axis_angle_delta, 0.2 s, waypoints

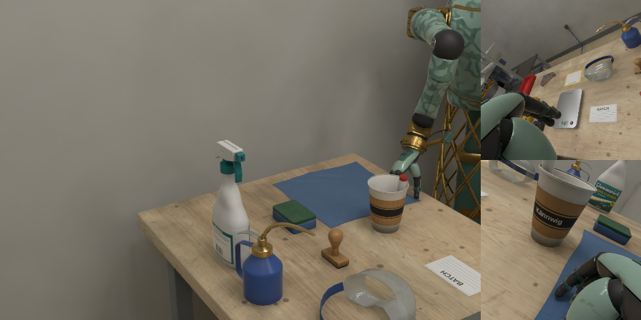R 365 -181 913, 27 26 -93, 68 -73 -1, 19, tips 13 18 104, 13 61 105, 5 37 62. L 379 -36 1297, 0 0 -100, -100 0 0, 81, tips 13 10 103, 18 -89 104, 3 -89 105. Camera 1943 -129 1739, -87 -26 -42, -27 96 -3

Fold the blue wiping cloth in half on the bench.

right position: 0.0 -0.1 0.0; rotation: -0.89 -0.46 0.00 0.4; gripper: 1.8; thumb: 0.0 0.1 0.0; index: 0.0 0.0 0.0; middle: 0.0 0.0 0.0
left position: -0.1 0.0 0.0
